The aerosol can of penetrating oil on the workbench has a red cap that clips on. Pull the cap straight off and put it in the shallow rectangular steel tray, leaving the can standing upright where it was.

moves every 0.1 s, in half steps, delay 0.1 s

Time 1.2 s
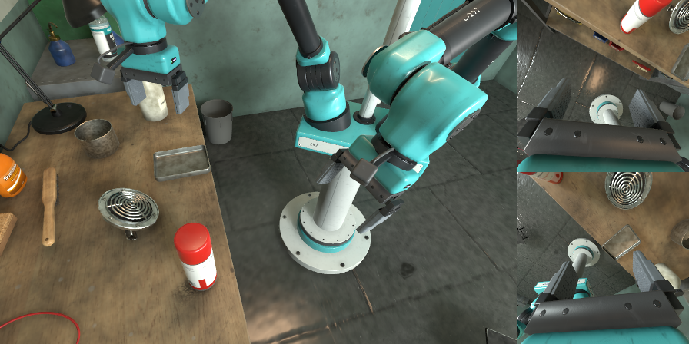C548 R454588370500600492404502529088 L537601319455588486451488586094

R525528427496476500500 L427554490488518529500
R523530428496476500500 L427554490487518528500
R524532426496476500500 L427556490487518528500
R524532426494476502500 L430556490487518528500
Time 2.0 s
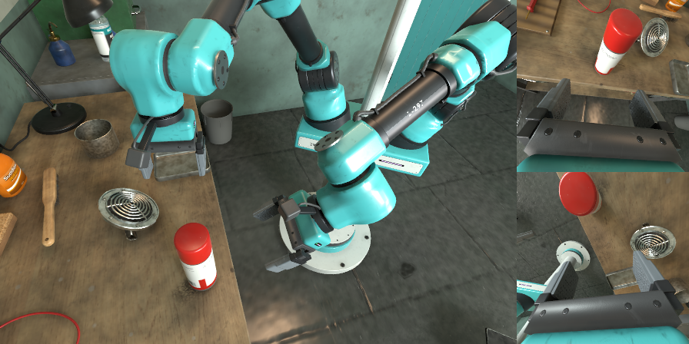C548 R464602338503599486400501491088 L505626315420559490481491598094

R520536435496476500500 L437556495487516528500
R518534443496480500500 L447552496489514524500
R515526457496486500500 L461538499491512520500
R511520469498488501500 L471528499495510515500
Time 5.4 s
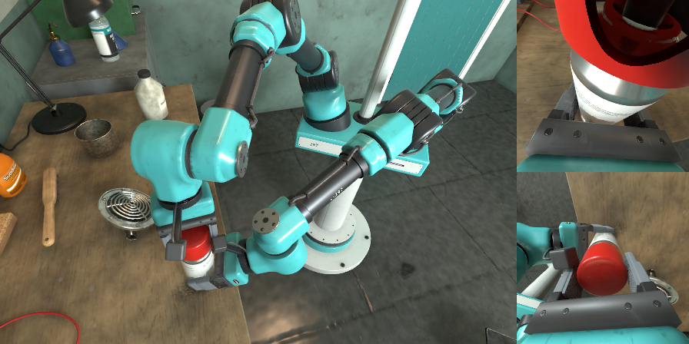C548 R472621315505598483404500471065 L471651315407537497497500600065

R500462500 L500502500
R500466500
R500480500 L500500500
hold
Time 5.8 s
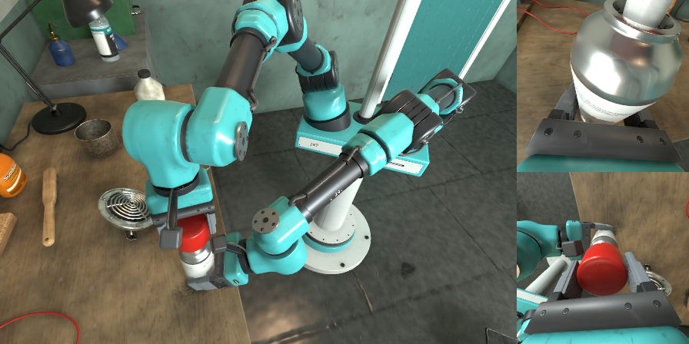C548 R472613315505598483404500471065 L471651315407537497497500600065

hold
hold
hold
R493498523 L500500500500500500529
R485494547
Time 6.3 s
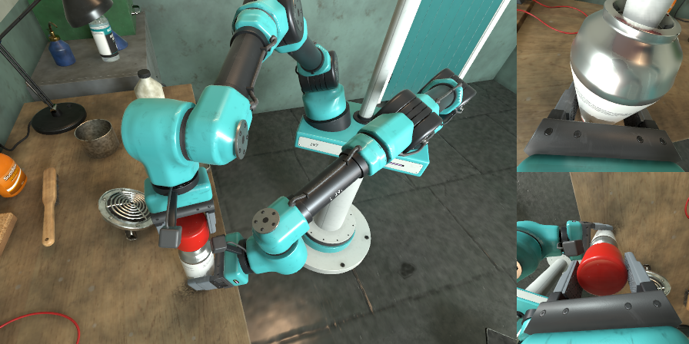C548 R472613315505599483404500471065 L471651315407537497497500600065

R477488572499502498500
R475492587 L503500501
R473492598 L513498501
R473498598 L529496501
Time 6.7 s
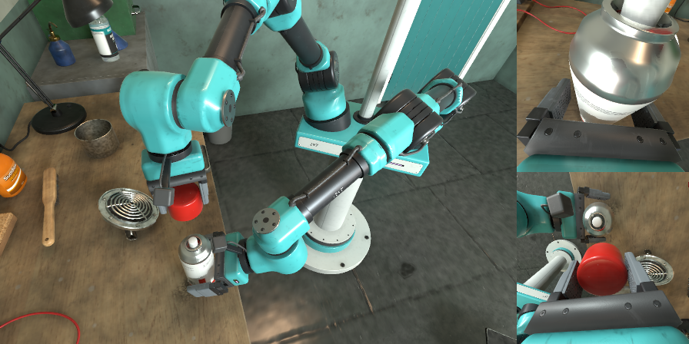C548 R467611332505598483404500472065 L471651315407537497497500600094

R472502597502502499500 L548492500
R472506597 L564486499
R472510597 L577474501
R474514593 L582462502
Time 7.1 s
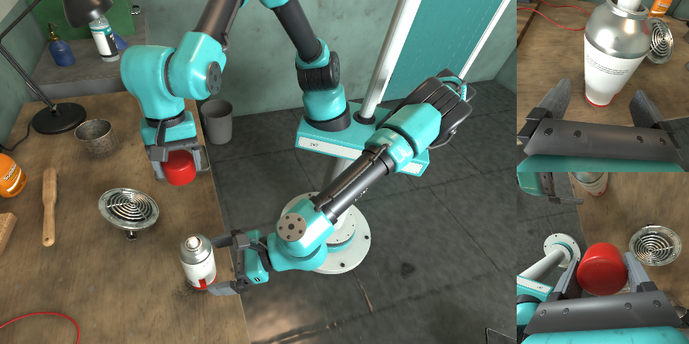C548 R461612354505598483404501472065 L483648315407537497497500600094

R474520593500502500500 L577452501
R474526593 L562450501
R473532591 L543456501
R476538584 L525468503
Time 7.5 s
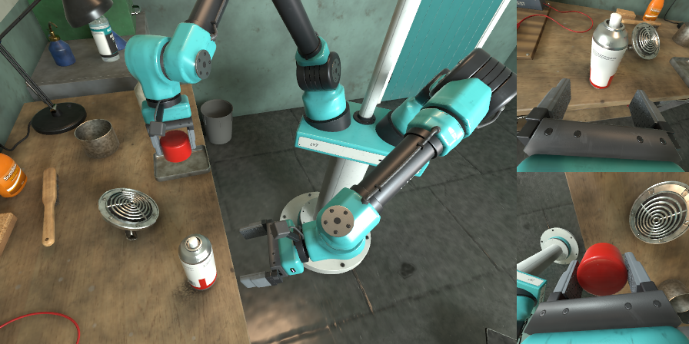C548 R455617374505598482404500473065 L498638315407537497496500600094

R476550582503502501500 L513482501
R478558576 L504494500
R479568568500502500500
R484574560
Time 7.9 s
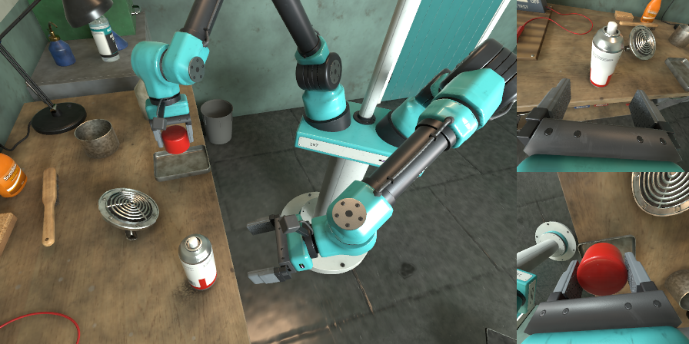C548 R450629392505598483403500474065 L501635316407537497497500600094

R489574543
R492568529
R495554518
R498538508
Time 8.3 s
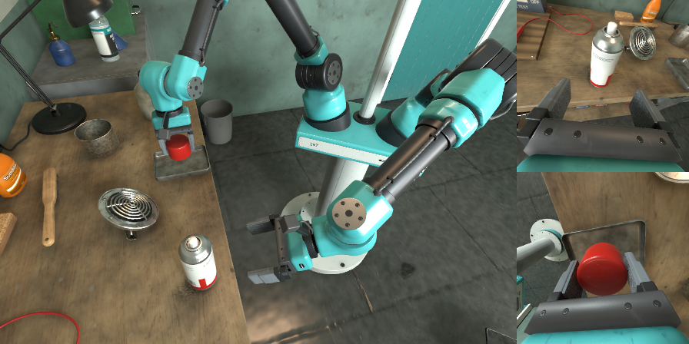C548 R447645401505598483403501475065 L501635316407537497497500600094

R500520504
hold
hold
hold
R496514498
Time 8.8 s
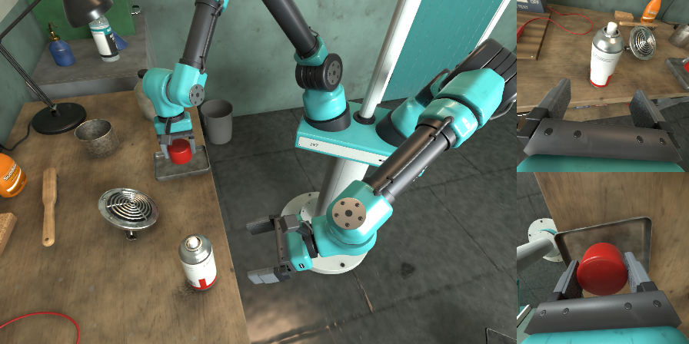C548 R447649402505598483403500475065 L501635316407537497497500600094

R496530498
R497534499
R498528501
R498520501
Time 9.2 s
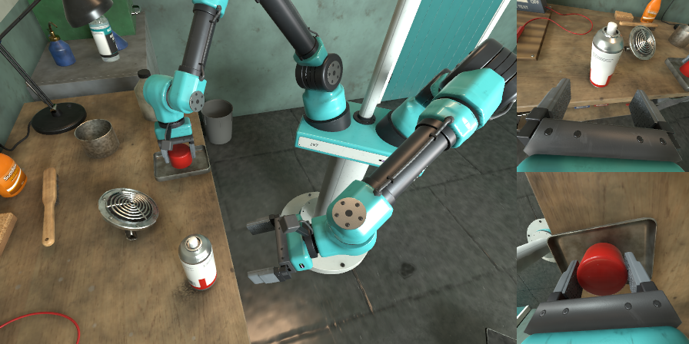C548 R447654401505598483403501474065 L501635316407537497497500600094

R500514500
hold
R500504500
R500504500500500500500
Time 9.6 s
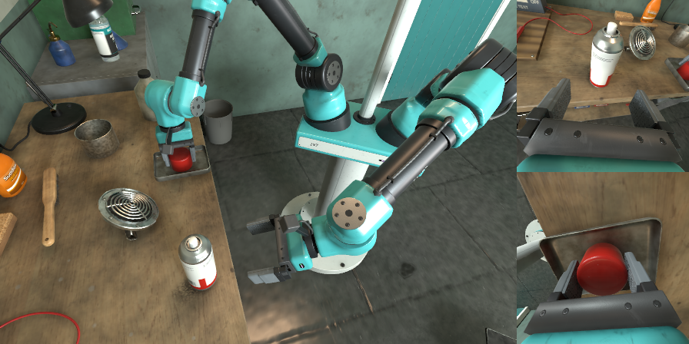C548 R447656401505598483403500475065 L501635316407537497497500600094

hold
hold
R500504500502500499519
hold
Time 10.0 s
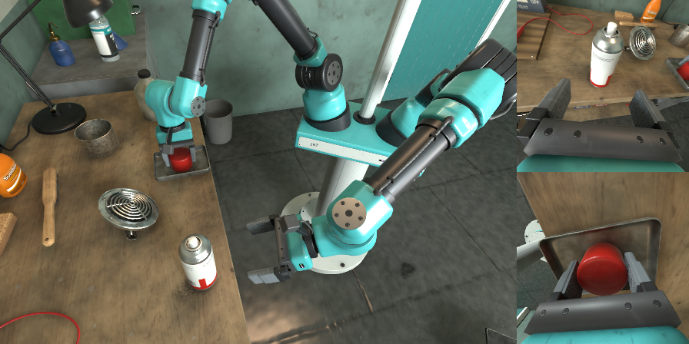C548 R447657401504598483403500475066 L501635316407537497497500600094

R500502500500500500500
hold
R500496500
R500480500
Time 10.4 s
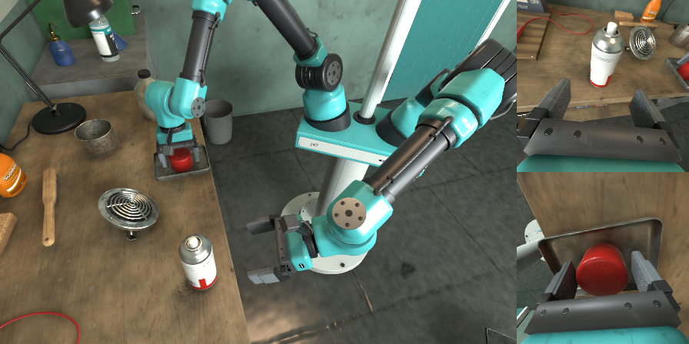C548 R447657401504599483403500475084 L501635316407537497497500600094

R500460500500500500510
R499438503
R497418507
R495410515
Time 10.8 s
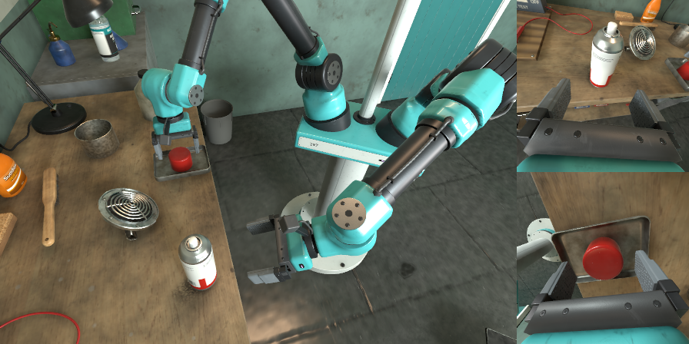C548 R446646402504599483403500475094 L501635316407537497497500600094

R494418520
R493434523
R496456519
R497480509
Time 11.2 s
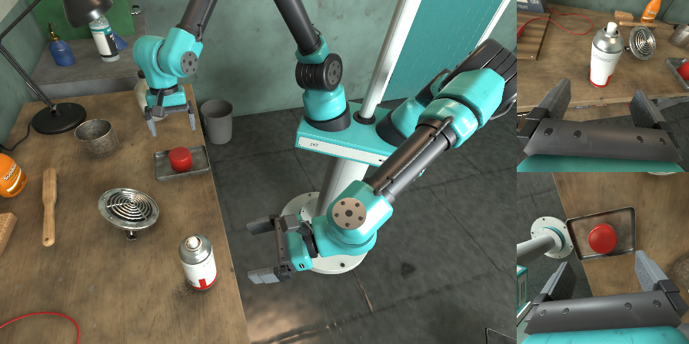C548 R445630406504599483403500475094 L501635316407537497497500600094

R498494504
hold
R500500500
hold
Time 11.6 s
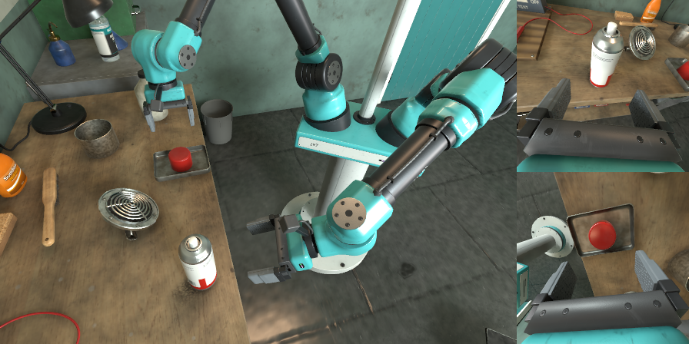C548 R445628407504599483403500475094 L501635316407537497497500600094

hold
hold
hold
hold
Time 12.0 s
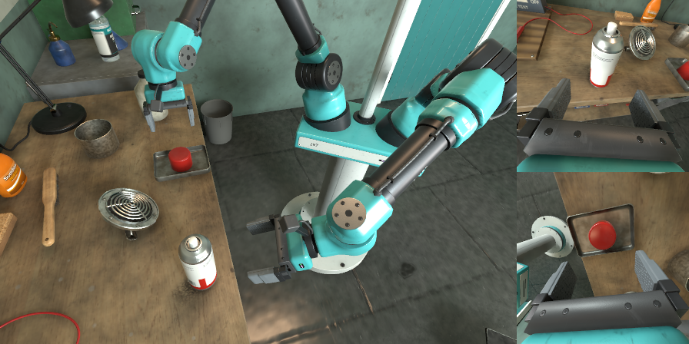C548 R445628407504599483403500475094 L501635316407537497497500600094

hold
hold
hold
hold
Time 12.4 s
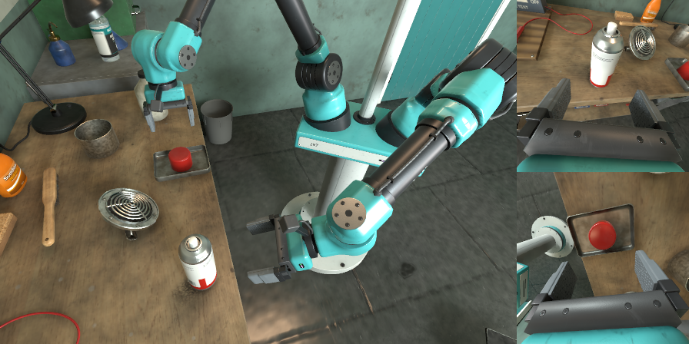C548 R445628407504599483403500475094 L501635316407537497497500600094

done
